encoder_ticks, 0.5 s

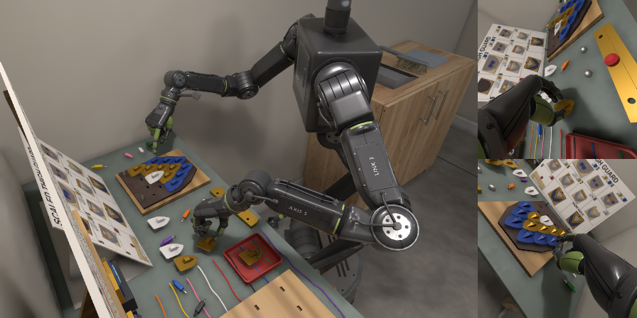R joints 41 15 -31 84 53 -74 -28, 552 -42 52, 5 9 -99, 51 85 10, 0, tips 33 78 94, 29 110 121, 5 40 64, -10 37 59, -22 38 55. L joints -26 56 13 129 44 -56 -7, 373 356 37, 18 22 -96, -87 50 -4, 20, tips 15 -29 124, 23 -65 125, 7 -65 125, -10 -40 66, -21 -39 59. Torso joints 406. Base. Camera 293 935 753, 0 -78 -63, -100 2 -2
2513,2216,1691,2999,2650,1211,1734,0,33,78,94,29,110,121,5,40,64,-10,37,59,-22,38,55,1757,2686,2197,3516,2551,1408,1971,20,15,-29,124,23,-65,125,7,-65,125,-10,-40,66,-21,-39,59,406,0,0,2048

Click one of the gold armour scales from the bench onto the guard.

2513,2216,1691,3000,2650,1211,1734,0,33,78,94,29,109,121,5,40,64,-10,37,59,-22,38,55,1753,2680,2191,3501,2546,1425,1961,19,15,-31,124,23,-63,125,7,-63,125,-10,-40,66,-21,-39,59,406,0,0,2048
